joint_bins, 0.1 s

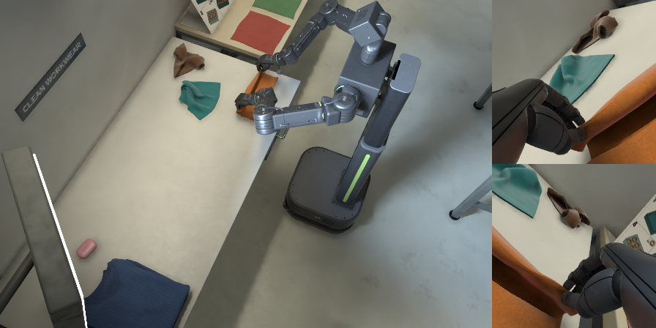R joints 67 42 -101 107 10 -64 94, 542 -134 857, 23 0 -97, 97 0 23, 1, tips 13 34 103, 18 48 105, 3 48 105, -10 43 103, -23 44 92. L joints 82 33 -121 106 13 -64 111, 543 112 856, 23 0 -97, -97 -1 -23, 1, tips 13 -34 103, 18 -49 106, 3 -47 105, -11 -41 103, -23 -43 92. Torso joints 761. Base. Camera 50 1347 2641, 17 -46 -87, -92 -39 3

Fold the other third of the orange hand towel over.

123 129 127 130 118 125 133 0 128 128 128 128 128 128 128 128 128 128 128 128 128 128 128 123 128 127 130 119 123 132 0 128 128 128 128 128 128 128 128 128 128 128 128 128 128 128 128 128 128 128
